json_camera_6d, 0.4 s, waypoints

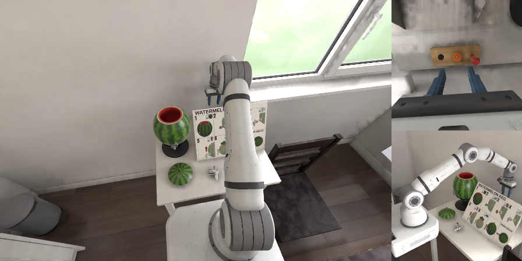R 112 -174 1004, 0 64 77, -98 14 -12, 46. Base. Head -10 50. Camera 837, 0 -64 -77
{"arm": {"position": [0.112, -0.174, 1.004], "rotation": [0.186, 0.753, -0.631, -0.983, 0.144, -0.118], "gripper": 0.046}, "base": [0.000, 0.000, 0.000], "head": [-0.174, 0.871]}

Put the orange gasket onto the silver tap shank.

{"arm": {"position": [0.111, -0.140, 1.044], "rotation": [0.186, 0.753, -0.631, -0.983, 0.144, -0.117], "gripper": 0.042}, "base": [0.000, 0.000, 0.000], "head": [-0.175, 0.871]}
